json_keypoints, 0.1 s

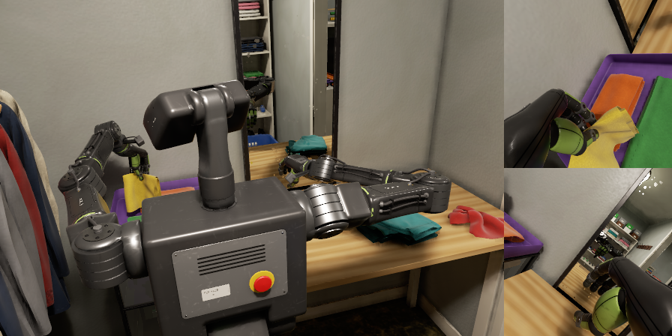R 532 -318 1013, 56 11 -82, 80 15 57, 39, tips 15 20 124, 21 74 125, 4 74 125, -13 75 121, -27 76 109. L 711 164 1034, -1 1 -100, -81 59 1, 0, tips 18 -40 124, 25 -54 125, 4 -51 126, -11 -44 120, -27 -49 109. Base. Camera -605 88 1580, 89 -22 -40, -27 -96 -6
{"right": {"points": [464.8, -331.4, 1111.4, 508.6, -322.4, 996.1, 556.4, -313.4, 1030.3], "thumb": [15.4, 19.6, 124.2], "index": [20.9, 74.0, 125.2], "middle": [4.2, 74.0, 125.2], "ring": [-12.6, 74.9, 121.5], "little": [-27.2, 76.3, 109.4]}, "left": {"points": [711.9, 163.0, 1153.5, 703.2, 170.2, 1033.6, 719.3, 158.4, 1033.4], "thumb": [18.1, -40.5, 123.6], "index": [24.9, -54.2, 125.2], "middle": [4.0, -51.2, 126.4], "ring": [-11.4, -43.6, 120.1], "little": [-27.2, -49.0, 109.1]}, "base": [0.0, 0.0, 0.000]}

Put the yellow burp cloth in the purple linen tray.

{"right": {"points": [464.9, -331.1, 1111.5, 508.6, -322.1, 996.2, 556.4, -313.1, 1030.4], "thumb": [15.5, 19.5, 124.2], "index": [20.8, 73.2, 125.2], "middle": [4.2, 74.1, 125.1], "ring": [-12.6, 75.0, 121.5], "little": [-27.2, 75.7, 109.4]}, "left": {"points": [708.0, 165.5, 1141.5, 699.7, 171.6, 1021.5, 716.3, 159.6, 1021.5], "thumb": [19.7, -72.3, 106.5], "index": [19.4, -37.1, 117.0], "middle": [5.1, -39.3, 119.8], "ring": [-11.8, -43.8, 119.7], "little": [-27.2, -48.9, 109.1]}, "base": [0.1, 0.1, 0.000]}
